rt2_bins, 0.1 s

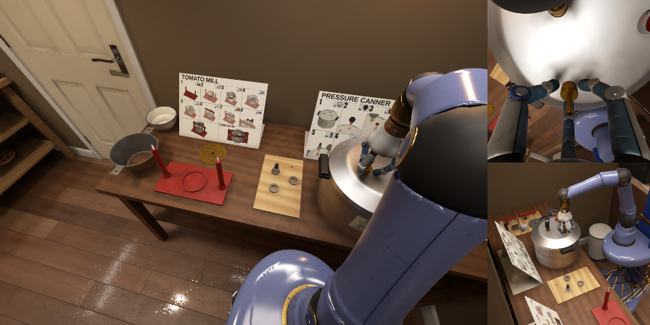R 456 -112 255, 0 0 -100, -97 -26 0, 35, tips 0 -25 147, 22 13 147, -22 13 146. Base. Camera 14 168 734, 62 14 -78, 22 -98 0

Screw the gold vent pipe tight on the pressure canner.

0 128 128 128 128 128 168 192 128 128 128 128 128 128 128 128 128 128 128 128
